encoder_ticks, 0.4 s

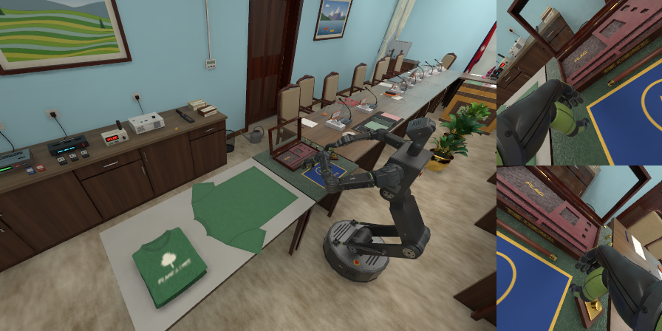R joints 79 35 -93 91 -133 63 -112, 587 -143 78, 0 0 -100, 100 0 0, 34, tips 15 22 124, 21 71 126, 4 72 125, -12 72 122, -27 74 109. L joints 60 39 -66 95 39 -72 53, 574 180 77, -1 0 -100, -100 0 1, 34, tips 15 -22 124, 21 -71 126, 4 -72 125, -12 -72 122, -27 -74 109. Torso joints 380. Base. Camera -81 1468 1147, 58 -53 -62, -66 -75 4
2948,2452,988,3083,530,2763,768,34,15,22,124,21,71,126,4,72,125,-12,72,122,-27,74,109,2728,2497,1294,3131,2488,1231,2654,34,15,-22,124,21,-71,126,4,-72,125,-12,-72,122,-27,-74,109,380,0,0,2048

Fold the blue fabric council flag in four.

2923,2452,979,3072,504,2739,780,35,15,22,124,21,71,126,4,72,125,-12,72,122,-27,74,109,2713,2468,1286,3090,2461,1259,2656,34,15,-22,124,21,-71,126,4,-72,125,-12,-72,122,-27,-74,109,380,0,0,2048
